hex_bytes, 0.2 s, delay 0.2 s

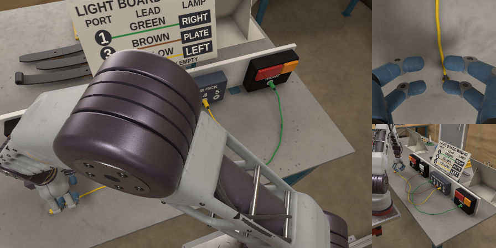R -318 699 191, -1 100 0, 36 0 -93, 22, tips 18 -19 131, 18 19 130, -18 19 130, -18 -19 131. Base. Camera 739, 2 86 51, 100 -2 0

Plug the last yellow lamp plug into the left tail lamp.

7D182382B7F77EB7ADD31800800800800800800800800800800800800800800800
